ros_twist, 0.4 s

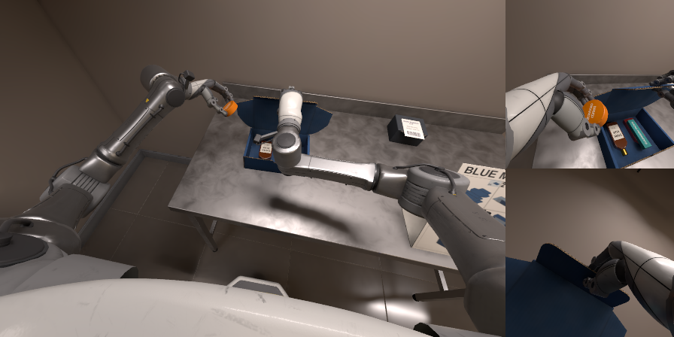R 714 -3 261, 85 0 -53, 53 0 85, 0, tips 18 47 132, 26 59 136, 6 60 135, -11 46 60. L 691 202 232, 0 -68 -73, -100 0 1, 49, tips 13 -19 134, 26 -85 135, 7 -84 135, -11 -47 60. Base. Camera 123 13 677, 57 10 -81, 17 -99 0

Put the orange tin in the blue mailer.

right_twist: {linear: {x: -0.002, y: -0.001, z: -0.046}, angular: {x: 0.00, y: -0.69, z: 0.00}}
right_gripper: {position: 0.000}
right_thumb: {thumb_x: 0.000, thumb_y: 0.000, thumb_z: 0.000}
right_index: {index_x: 0.000, index_y: 0.000, index_z: 0.000}
right_middle: {middle_x: 0.000, middle_y: 0.000, middle_z: 0.000}
right_ring: {ring_x: 0.000, ring_y: 0.000, ring_z: 0.000}
left_twist: {linear: {x: 0.001, y: 0.000, z: -0.001}, angular: {x: 0.00, y: 0.00, z: 0.00}}
left_gripper: {position: 0.034}
left_thumb: {thumb_x: 0.000, thumb_y: 0.000, thumb_z: 0.000}
left_index: {index_x: 0.000, index_y: 0.000, index_z: 0.000}
left_middle: {middle_x: 0.000, middle_y: 0.000, middle_z: 0.000}
left_ring: {ring_x: 0.000, ring_y: 0.000, ring_z: 0.000}
cmd_vel: {linear: {x: 0.000, y: 0.000}, angular: {z: 0.000}}
